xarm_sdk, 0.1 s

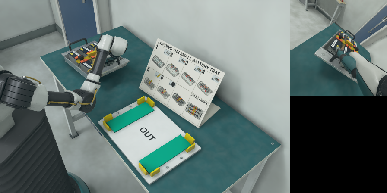R 563 -222 122, -6 -3 -100, 48 87 -5, 0, tips 62 97 79, 22 56 85, 5 52 80, -13 54 86, -32 68 90. Base. Camera -470 -899 1104, 65 29 -70, 40 -92 -1
arm.set_servo_cartesian([563.3, -222.4, 121.9, -177.0, -2.0, 151.0])
arm.set_gripper_position(0)
arm.move_thumb(62.0, 96.9, 79.2)
arm.move_index(22.4, 56.4, 85.0)
arm.move_middle(5.1, 52.5, 79.8)
arm.move_ring(-12.8, 54.1, 85.6)
arm.move_little(-32.1, 67.5, 90.3)
base.move(0.0, 0.0, 0.0)

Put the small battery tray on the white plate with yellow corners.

arm.set_servo_cartesian([531.3, -232.6, 163.1, -179.9, -0.1, 146.0])
arm.move_thumb(57.5, 98.8, 78.2)
arm.move_index(22.4, 54.5, 82.9)
arm.move_middle(5.1, 51.5, 76.8)
arm.move_ring(-12.3, 52.7, 83.9)
arm.move_little(-31.4, 62.6, 86.1)
base.move(-0.1, -0.2, -0.1)
